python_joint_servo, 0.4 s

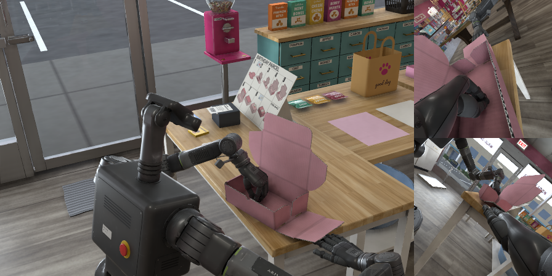R joints 57 65 -50 76 139 -76 -93, 496 -325 715, 5 46 -89, 9 88 46, 30, tips 56 103 74, 27 144 97, 5 153 102, -18 144 98, -40 123 85. L joints 73 28 -50 100 76 -79 -18, 521 34 777, 0 -1 -100, -25 97 -1, 0, tips 13 -46 122, 21 -49 125, 5 -49 125, -12 -51 122, -28 -53 109. Torso joints 131. Base. Camera -462 -968 1738, 55 70 -45, 77 -64 -5
right.servo_j([0.993, 1.138, -0.868, 1.322, 2.431, -1.332, -1.630])
right.gripper.move(0.030)
right.move_thumb(0.056, 0.103, 0.074)
right.move_index(0.027, 0.144, 0.097)
right.move_middle(0.005, 0.153, 0.102)
right.move_ring(-0.018, 0.144, 0.098)
right.move_little(-0.040, 0.123, 0.085)
left.servo_j([1.269, 0.488, -0.878, 1.740, 1.330, -1.385, -0.317])
left.gripper.move(0.000)
left.move_thumb(0.013, -0.046, 0.122)
left.move_index(0.021, -0.049, 0.125)
left.move_middle(0.005, -0.049, 0.125)
left.move_ring(-0.012, -0.051, 0.122)
left.move_little(-0.028, -0.053, 0.109)
torso.move(0.131)
base.move(0.000, 0.000, 0.000)

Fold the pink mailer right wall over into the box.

right.servo_j([1.077, 1.150, -0.881, 1.373, 2.431, -1.343, -1.538])
right.move_index(0.027, 0.143, 0.097)
right.move_middle(0.005, 0.154, 0.101)
right.move_ring(-0.018, 0.145, 0.098)
left.servo_j([1.251, 0.490, -0.891, 1.734, 1.313, -1.377, -0.328])
left.move_thumb(0.019, -0.073, 0.107)
left.move_index(0.019, -0.032, 0.117)
left.move_middle(0.005, -0.041, 0.120)
left.move_ring(-0.012, -0.052, 0.122)
